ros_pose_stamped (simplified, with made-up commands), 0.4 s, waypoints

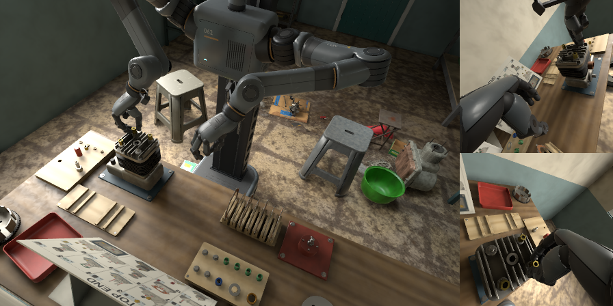R 505 -141 198, -12 16 -98, 52 -83 -20, 13, tips 17 31 123, 25 59 124, 6 62 124, -14 43 56. L 504 146 243, 0 0 -100, -83 56 0, 47, tips 17 -15 124, 26 -78 125, 6 -78 125, -13 -40 66. Base. Camera 1014 399 832, -65 -24 -72, -43 90 9
right_pose: {position: {x: 0.5050, y: -0.1407, z: 0.1982}, orientation: {x: -0.956, y: -0.276, z: 0.035, w: 0.096}}
right_gripper: {position: 0.0129}
right_thumb: {thumb_x: 0.0167, thumb_y: 0.0313, thumb_z: 0.1231}
right_index: {index_x: 0.0246, index_y: 0.0593, index_z: 0.1242}
right_middle: {middle_x: 0.0056, middle_y: 0.0622, middle_z: 0.1245}
right_ring: {ring_x: -0.0136, ring_y: 0.0430, ring_z: 0.0565}
left_pose: {position: {x: 0.5045, y: 0.1458, z: 0.2429}, orientation: {x: 0.467, y: -0.885, z: 0.001, w: 0.002}}
left_gripper: {position: 0.0472}
left_thumb: {thumb_x: 0.0165, thumb_y: -0.0147, thumb_z: 0.1236}
left_index: {index_x: 0.0264, index_y: -0.0785, index_z: 0.1249}
left_middle: {middle_x: 0.0056, middle_y: -0.0784, middle_z: 0.1248}
left_ring: {ring_x: -0.0131, ring_y: -0.0401, ring_z: 0.0662}
base: {forward: 0.0000, left: 0.0000, turn_left: 0.000}

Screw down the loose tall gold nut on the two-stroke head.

right_pose: {position: {x: 0.5040, y: -0.1400, z: 0.1986}, orientation: {x: -0.753, y: -0.649, z: 0.070, w: 0.080}}
right_gripper: {position: 0.0216}
right_thumb: {thumb_x: 0.0164, thumb_y: 0.0277, thumb_z: 0.1237}
right_index: {index_x: 0.0248, index_y: 0.0656, index_z: 0.1250}
right_middle: {middle_x: 0.0056, middle_y: 0.0660, middle_z: 0.1244}
right_ring: {ring_x: -0.0134, ring_y: 0.0410, ring_z: 0.0652}
left_pose: {position: {x: 0.5051, y: 0.1444, z: 0.2432}, orientation: {x: 0.466, y: -0.885, z: 0.000, w: 0.001}}
left_gripper: {position: 0.0474}
left_thumb: {thumb_x: 0.0164, thumb_y: -0.0149, thumb_z: 0.1236}
left_index: {index_x: 0.0263, index_y: -0.0792, index_z: 0.1250}
left_middle: {middle_x: 0.0056, middle_y: -0.0787, middle_z: 0.1248}
left_ring: {ring_x: -0.0134, ring_y: -0.0400, ring_z: 0.0655}
base: {forward: 0.0000, left: 0.0000, turn_left: -0.001}
